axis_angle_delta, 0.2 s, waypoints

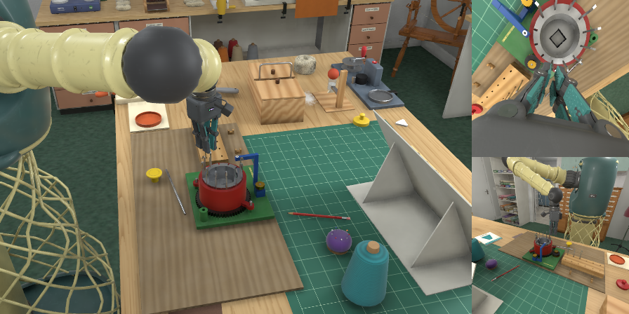R 558 -245 188, 1 -1 -100, -94 -35 0, 10. Base. Camera 218 -1276 919, 31 75 -58, 92 -38 0

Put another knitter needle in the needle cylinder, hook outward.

position: 0.3 1.3 2.0; rotation: 0.48 0.85 0.20 0.3
base: 0.1 0.0 0.0
